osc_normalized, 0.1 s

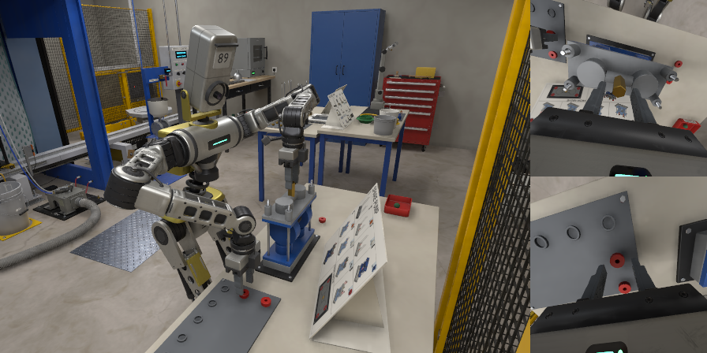R 408 -267 51, 0 0 -100, -10 100 0, 45. L 411 -7 272, 0 0 -100, -12 99 0, 45. Base. Camera 877 -859 696, -51 77 -39, 83 55 -1

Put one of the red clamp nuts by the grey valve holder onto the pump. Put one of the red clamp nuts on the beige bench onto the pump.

[0.000, 0.000, 0.000, 0.000, 0.000, 0.000, 0.18, -0.003, 0.097, 0.022, -0.003, 0.001, 0.026, 0.19, 0.000, 0.000, 0.000]
